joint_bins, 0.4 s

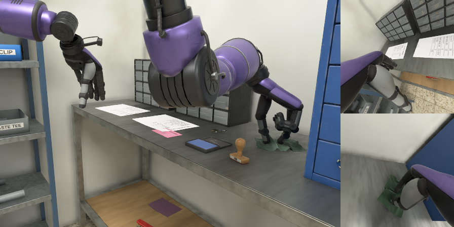R joints 13 12 21 85 -25 -84 64, 633 -793 906, 0 2 -100, 4 -100 -2, 11, tips 26 53 217, 28 105 218, 11 76 129, -18 70 115, -37 68 103. L joints 62 14 -92 88 25 -75 85, 764 -23 1009, 0 0 -100, -100 0 0, 168, tips 26 19 216, 37 -182 218, 7 -183 219, -22 -184 213, -49 -181 180. Torso joints 794. Camera -349 -502 1207, 97 11 -22, 11 -99 1

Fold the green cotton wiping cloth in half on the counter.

128 128 128 129 128 127 128 2 129 135 126 129 121 127 128 128 122 128 128 122 128 129 124 128 128 128 128 128 128 128 255 128 128 128 128 128 128 128 128 128 128 128 128 128 128 128 128
